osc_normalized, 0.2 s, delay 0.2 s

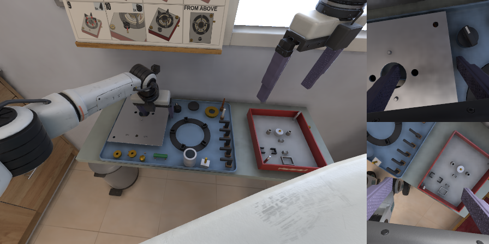R 347 -372 285, 0 0 -100, 0 -100 0, 128. L 608 -82 23, 28 -13 -95, -43 -90 0, 104. Base. Head -20 52. Camera 141 -26 550, 58 -21 -79, -34 -94 0

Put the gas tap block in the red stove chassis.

[0.000, 0.000, 0.000, 0.000, 0.000, 0.000, -1.00, 0.000, 0.000, 0.000, -0.005, 0.000, -0.002, -0.12, 0.000, 0.000, 0.000, 0.000, 0.000]
